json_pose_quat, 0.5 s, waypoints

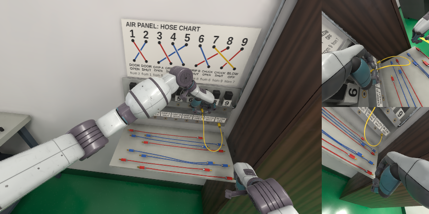R 714 -282 50, 14 -13 -98, 96 28 10, 3, tips 24 41 134, 27 75 136, 9 54 92. L 900 -31 208, 13 -5 -99, -49 86 -11, 0, tips 24 -45 133, 27 -72 135, 8 -56 79. Base. Camera 276 -102 708, 70 35 -63, 48 -88 4
{"right": {"position": [0.714, -0.282, 0.050], "rotation": [0.096, 0.601, 0.793, -0.007], "gripper": 0.003, "thumb": [0.024, 0.041, 0.134], "index": [0.027, 0.075, 0.136], "middle": [0.009, 0.054, 0.092]}, "left": {"position": [0.900, -0.031, 0.208], "rotation": [0.058, -0.260, 0.963, -0.043], "gripper": 0.000, "thumb": [0.024, -0.045, 0.133], "index": [0.027, -0.072, 0.135], "middle": [0.008, -0.056, 0.079]}, "base": [0.000, 0.000, 0.000]}

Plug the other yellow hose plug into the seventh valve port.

{"right": {"middle": [0.009, 0.055, 0.092]}, "left": {"position": [0.903, -0.029, 0.211], "rotation": [0.059, -0.260, 0.963, -0.047], "thumb": [0.024, -0.048, 0.132], "index": [0.028, -0.068, 0.133], "middle": [0.008, -0.056, 0.080]}}
